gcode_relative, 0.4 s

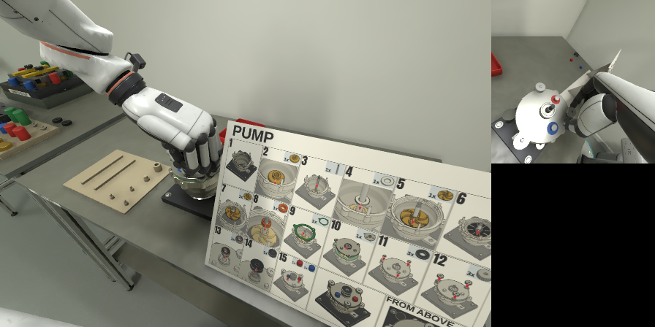R 487 -27 1000, 0 0 -100, 4 -100 0, 13, tips 21 43 177, 21 94 178, 9 62 105, -14 57 94, -30 56 85. Camera 136 -216 1321, 76 17 -63, 18 -98 -5

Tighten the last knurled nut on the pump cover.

G91 G1 X0.0 Y0.0 Z0.0 A0.0 B0.0 C0.0 S5.1
M100 (thumb) 0.2 7.4 -1.7
M100 (index) 1.0 -5.1 -1.0
M100 (ring) 0.0 -0.1 -2.0
M100 (little) 0.2 -0.2 -2.1
